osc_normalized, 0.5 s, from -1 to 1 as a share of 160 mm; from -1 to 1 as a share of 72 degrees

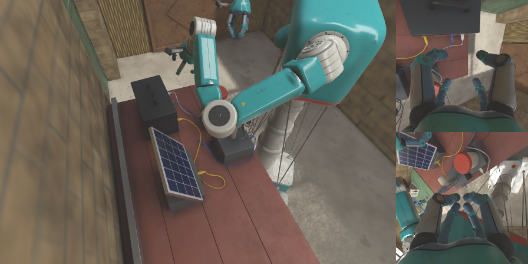R 312 49 387, -5 54 -84, -77 -56 -31, 13, tips 0 -14 123, 13 0 123, 0 13 123, -14 0 123. L 481 196 316, 44 -25 -86, 88 -4 47, 71, tips 0 42 123, 42 0 123, 0 -42 124, -42 0 124. Base. Camera 189 866 848, 20 -56 -80, -95 -32 -1

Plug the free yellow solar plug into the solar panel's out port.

done
